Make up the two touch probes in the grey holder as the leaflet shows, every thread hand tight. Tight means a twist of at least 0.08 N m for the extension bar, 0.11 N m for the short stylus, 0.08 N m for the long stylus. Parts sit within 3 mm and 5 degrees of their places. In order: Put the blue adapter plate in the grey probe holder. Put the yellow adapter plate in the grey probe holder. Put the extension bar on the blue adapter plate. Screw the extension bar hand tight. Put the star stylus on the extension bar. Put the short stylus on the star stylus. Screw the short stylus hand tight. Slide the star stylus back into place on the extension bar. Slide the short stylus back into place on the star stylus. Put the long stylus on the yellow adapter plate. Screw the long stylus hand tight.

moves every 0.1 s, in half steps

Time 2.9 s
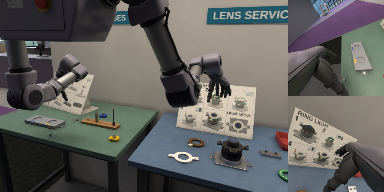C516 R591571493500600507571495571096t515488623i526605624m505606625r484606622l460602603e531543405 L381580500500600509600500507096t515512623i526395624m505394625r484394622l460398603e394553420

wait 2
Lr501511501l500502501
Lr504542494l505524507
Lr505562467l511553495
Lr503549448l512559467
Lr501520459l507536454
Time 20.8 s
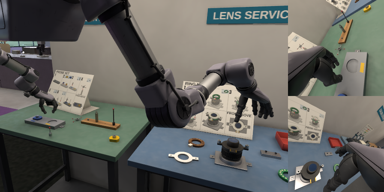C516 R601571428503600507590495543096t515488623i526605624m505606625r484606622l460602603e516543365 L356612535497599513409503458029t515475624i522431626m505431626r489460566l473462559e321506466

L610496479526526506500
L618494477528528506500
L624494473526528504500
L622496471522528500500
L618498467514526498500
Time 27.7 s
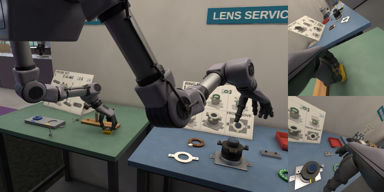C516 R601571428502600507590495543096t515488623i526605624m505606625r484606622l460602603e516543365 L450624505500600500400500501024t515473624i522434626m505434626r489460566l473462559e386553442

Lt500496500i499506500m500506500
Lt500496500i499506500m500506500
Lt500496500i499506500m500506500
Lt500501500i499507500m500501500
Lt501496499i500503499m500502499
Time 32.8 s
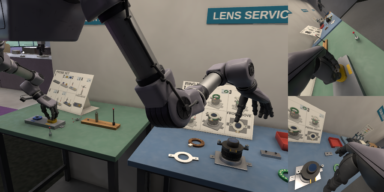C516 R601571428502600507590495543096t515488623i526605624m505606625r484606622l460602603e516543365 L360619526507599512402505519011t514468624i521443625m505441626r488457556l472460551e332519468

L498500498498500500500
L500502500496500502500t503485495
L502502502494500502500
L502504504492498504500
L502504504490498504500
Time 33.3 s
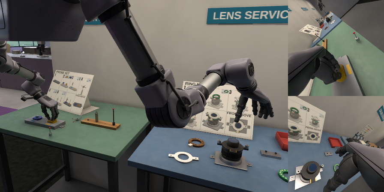C516 R601571428503600507590495543096t515488623i526605624m505606625r484606622l460602603e516543365 L360619527505600507402504519011t515468624i521442625m505441626r488457556l472460551e334520469

L502504504492500502500
L502502504496502502500
L500502502498500502500
L500504500
hold
L500500500
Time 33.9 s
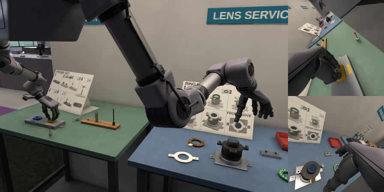C516 R601571428502600507590495543096t515488623i526605624m505606625r484606622l460602603e515543365 L361620527504600504402504519011t515468624i521442626m505441626r488457556l472460551e337522470

hold
Lt501486496
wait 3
Lt501488497i500506498m500507497
Lt500496499i500502499m500503499
Lt500501500i500499500m500499500
hold
Lt500501500m500499500
Lt500501500i500499500
Lt500503500i500497500m500497500
Lt500507500i501492499m500492499r500501502l500501502
Lt500509500i501491500r500502506l500501504
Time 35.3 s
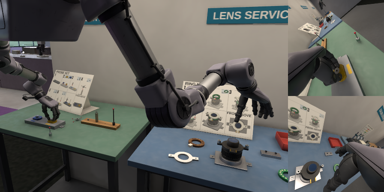C516 R601571428503600507590495543096t515488623i526605624m505606625r484606622l460602603e515543365 L361620527504600504402503518024t515474624i522435625m505434625r488458557l472460552e336522470

Lt500508500i501494500r500503507l500501504
Lt500506500m500499500r500501506l500501505
Lt500502500r500500504
Lt500497500r500500503l500501503
Lt500495500
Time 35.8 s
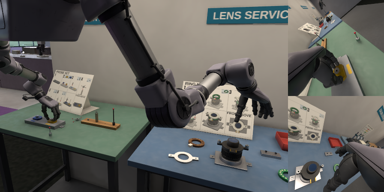C516 R601571428502600507590495543096t515488623i526605624m505606625r484606622l460602603e516543365 L361620527504600504402503518031t515478624i522431625m505432625r489460566l473462559e337522470

hold
L500498500t500497500l500500501
L500488500t500497500
L500474500
L506462502
L518458502502498500500
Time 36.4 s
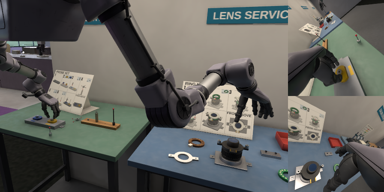C516 R601572428502600507590495543096t515488623i526605624m505606625r484606622l460602603e516543365 L361615527504600504402503518027t515474624i522431625m505432625r489460566l473462560e332518470

L538460502508494504500t500501500
L554466502518492506500
L570470502530490506500
L580474502538488506500
L596474502538486498500
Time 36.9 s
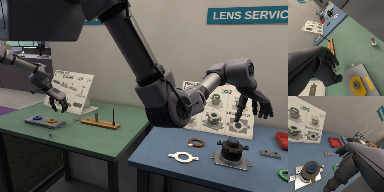C516 R601572428502600507590495543096t515488623i526605624m505606625r484606622l460602603e516543365 L375606529497597523401495511028t515475624i522431625m505432625r489460566l473462560e323509466

L612472505532484488500
L618476511518484482500
L620480515506484482500
L610486519486486488500
L604490519466486492500
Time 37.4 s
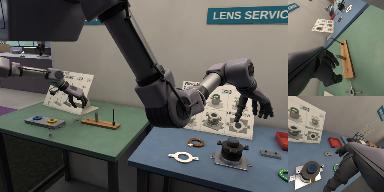C516 R601572428503600507590495543096t515488623i526605624m505606625r484606622l460602603e515543365 L405600531504595532400506496028t515475624i522431625m505432625r489460566l473462560e334528455

L590494520458488498500
L576500514458490504500
L564508510468490506500
L556512508478492506500
L538518504488494504500
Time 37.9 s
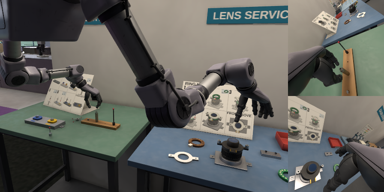C516 R601571428503600507590495543096t515488623i526605624m505606625r484606622l460602603e515543365 L425601534501600501401501485028t515475624i522431625m505432625r489460566l473462560e360541463

L522518502
L508514500
hold
hold
hold
hold
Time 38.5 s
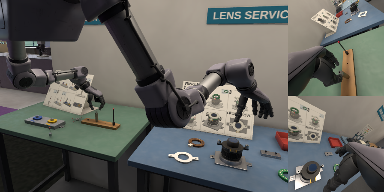C516 R601572428502600507590495543096t515488623i526605624m505606625r484606622l460602603e515543365 L428604534500600500401500484028t515475624i522431625m505432625r489460566l473462560e365543463

L498512500
L498524500
L500534500
L500538500
L500534500
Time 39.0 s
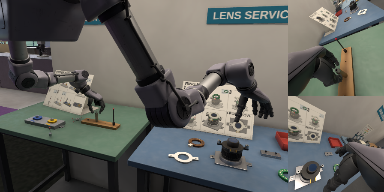C516 R601571428503600507590495543096t515488623i526605624m505606625r484606622l460602603e515543365 L427611534500600499401500484028t515475624i522431625m505432625r489460566l473462560e368544463

L500524500
hold
hold
hold
Lt500497500i500504500m500503500
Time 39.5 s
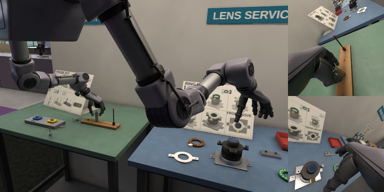C516 R601571428502600507590495543096t515488623i526605624m505606625r484606622l460602603e515543365 L427614534500600500401500484028t515475624i522431625m505432625r489460566l473462560e370544463

Lt500496500i500505500m500505500
Lt500496500i500505500m500505500
Lt500496500i500505500m500505500
Lt500496500i500505500m500505500
Li499505500m500505500
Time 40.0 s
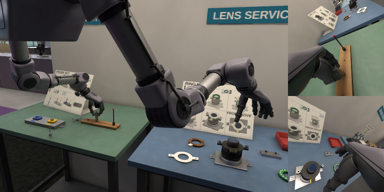C516 R601571428502600507590495543096t515488623i526605624m505606625r484606622l460602603e516543365 L427614534500600500401500484014t515469624i522439626m505440625r489460566l473462560e370544463

Lt500496500i499506500m500505500
Lt500498499i500502499m500501499
L500502500t501491497i500503498m500503498r500500498l500500498
Lt502484495i500506497m500506497r500500497
Lt502483495i499508498m500507497r500500497l500500497
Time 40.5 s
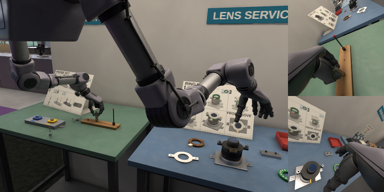C516 R601571428502600507590495543096t515488623i526605624m505606625r484606622l460602603e515543365 L427614534500600500401500484011t515467624i522441625m505441625r489460564l473462558e370545463

Li499508497r500500497
Lt501485495i499509497m500508496r500500497l500500498
Lr500500497l500500498
Lr500500497l500500498
L500492500
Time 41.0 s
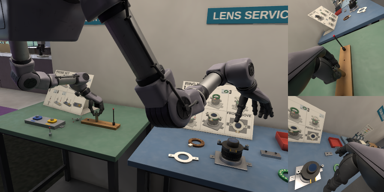C516 R601571428502600507590495543096t515488623i526605624m505606625r484606622l460602603e515543365 L427614534500600500401500484010t515466624i521441625m505442625r489460559l473462555e370545463

L500478500r500499498l500499498
L500468500
L500468500
L500478500r500499499l500499498
hold
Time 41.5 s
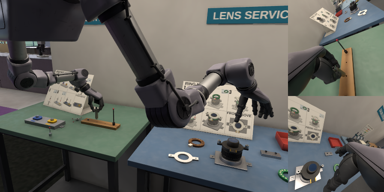C516 R601571428502600507590495543096t515488623i526605624m505606625r484606622l460602603e516543365 L427607534500600500401500484010t515466624i521441625m505442625r488458557l472461552e366544463

hold
Lr500499499l500499499
hold
B501503504
B502514517
B503528534
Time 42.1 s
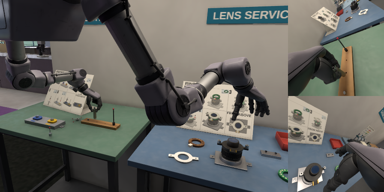C516 R598571435503600507589495545096t515488623i526605624m505606625r484606622l460602603e515543368 L422608536500600499402500481010t515466624i521441625m505441625r488457556l472460551e364544463

B504542551
B505551562
B505555567
B505556568
B505550561
